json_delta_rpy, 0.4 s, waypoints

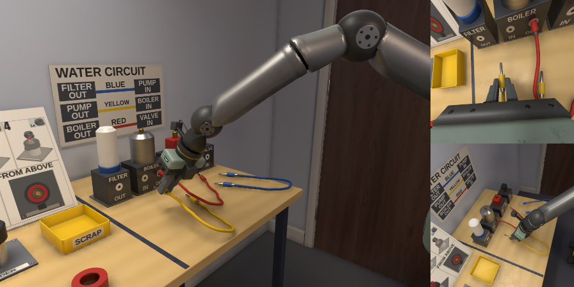R 681 417 67, 52 18 -84, -3 -97 -23, 13. Camera 105 876 386, 64 -73 -26, -75 -66 0

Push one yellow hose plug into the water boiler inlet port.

{"arm": {"position": {"x": 62.3, "y": -35.1, "z": -7.7}, "rotation": {"roll": 6.4, "pitch": -0.3, "yaw": 1.7}, "grip": 0.00}}
